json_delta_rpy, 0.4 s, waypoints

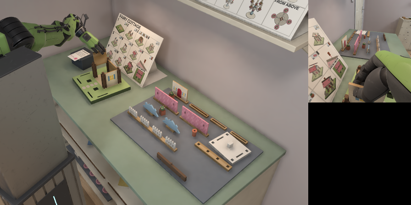R 237 -727 997, -21 -46 -86, -94 35 4, 1, tips 14 37 124, 23 53 125, 6 52 125, -10 43 56. Base. Camera -845 311 1859, 44 -63 -64, -81 -58 1

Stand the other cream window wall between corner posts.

{"arm": {"position": {"x": -0.2, "y": -0.7, "z": -47.4}, "rotation": {"roll": 0.0, "pitch": 0.1, "yaw": 0.0}, "grip": 0.00, "thumb": {"thumb_x": 0.4, "thumb_y": 15.0, "thumb_z": -5.6}, "index": {"index_x": -1.4, "index_y": -6.5, "index_z": -2.5}, "middle": {"middle_x": -0.1, "middle_y": -7.9, "middle_z": -3.9}, "ring": {"ring_x": 0.0, "ring_y": -0.4, "ring_z": 0.0}}, "base": {"forward": 0.1, "left": 0.0, "turn_left": 0.0}}
